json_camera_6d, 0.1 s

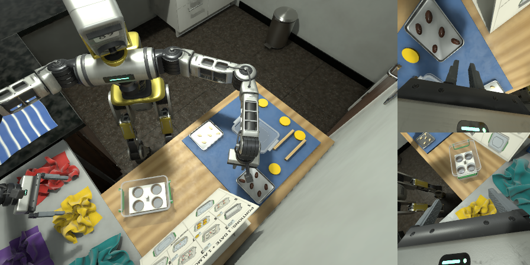R -477 219 747, 70 21 68, 17 88 -45, 110. L 165 141 882, 0 45 89, -99 -15 8, 24. Base. Camera 960, -1 -45 -89
{"right": {"position": [-0.477, 0.219, 0.747], "rotation": [0.691, -0.430, -0.581, 0.169, 0.878, -0.448], "gripper": 0.110}, "left": {"position": [0.165, 0.141, 0.882], "rotation": [-0.171, 0.880, -0.444, -0.985, -0.151, 0.079], "gripper": 0.024}, "base": [0.000, 0.000, 0.000]}

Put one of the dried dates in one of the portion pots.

{"right": {"position": [-0.477, 0.219, 0.747], "rotation": [0.691, -0.430, -0.581, 0.169, 0.878, -0.448], "gripper": 0.110}, "left": {"position": [0.209, 0.146, 0.888], "rotation": [-0.248, 0.865, -0.436, -0.969, -0.216, 0.122], "gripper": 0.024}, "base": [0.000, 0.000, 0.000]}
